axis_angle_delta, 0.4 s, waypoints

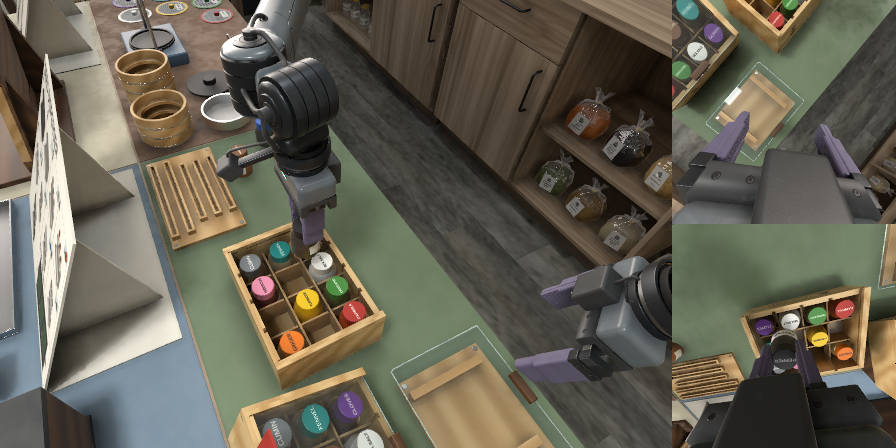R 351 -93 944, 0 1 -100, 72 69 1, 33. L 430 229 969, -11 -41 -91, -97 25 0, 94. Base. Camera 711 61 1415, -61 -19 -77, -31 95 1

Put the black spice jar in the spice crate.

right position: 10.4 -0.9 -0.5; rotation: -0.01 -0.04 1.00 8.4; gripper: 2.9
left position: 0.0 0.0 0.0
base: 0.0 0.0 0.0
